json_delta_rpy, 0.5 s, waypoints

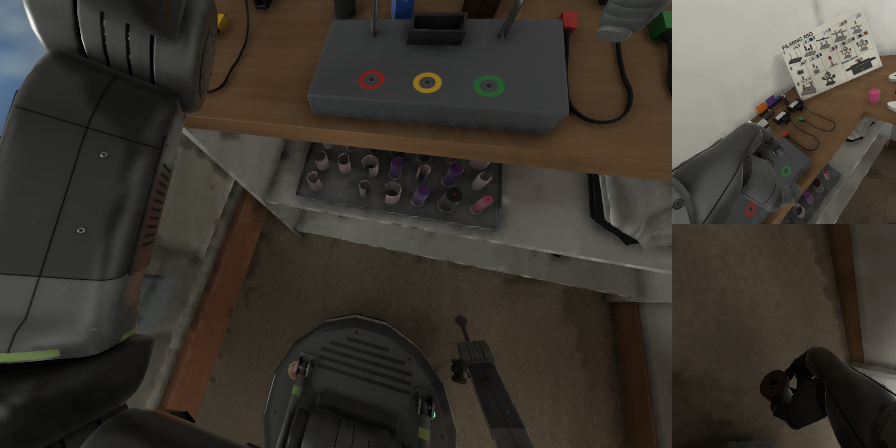R 171 -308 87, -49 27 -83, 7 -93 -35, 12, tips 15 28 124, 17 65 125, 6 45 63, -10 43 56, -22 42 51. L 465 -63 926, 3 -27 -96, -91 39 -14, 28, tips 15 -17 125, 15 -77 125, 6 -43 75, -10 -40 66, -21 -39 60. Base. Head 15 42. Camera 320 21 981, 28 20 -94, 22 -97 -13

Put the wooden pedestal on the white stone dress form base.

{"right": {"position": {"x": 1.9, "y": 6.8, "z": 29.3}, "rotation": {"roll": 1.4, "pitch": -14.7, "yaw": -5.8}, "grip": 0.00, "thumb": {"thumb_x": 2.6, "thumb_y": 22.0, "thumb_z": -7.0}, "index": {"index_x": 2.3, "index_y": -22.7, "index_z": -8.1}, "ring": {"ring_x": -0.3, "ring_y": -0.5, "ring_z": 0.2}, "little": {"little_x": 0.4, "little_y": 0.0, "little_z": 0.0}}, "left": {"position": {"x": -0.2, "y": 0.0, "z": 0.1}, "grip": 0.29, "thumb": {"thumb_x": -0.4, "thumb_y": 0.0, "thumb_z": -0.8}, "middle": {"middle_x": 0.0, "middle_y": 0.0, "middle_z": 0.1}, "ring": {"ring_x": 0.0, "ring_y": 0.1, "ring_z": 0.0}, "little": {"little_x": 0.3, "little_y": 0.0, "little_z": 0.0}}, "base": {"forward": 0.0, "left": 0.1, "turn_left": 0.0}, "head": {"pan": 0.1, "tilt": 0.0}}
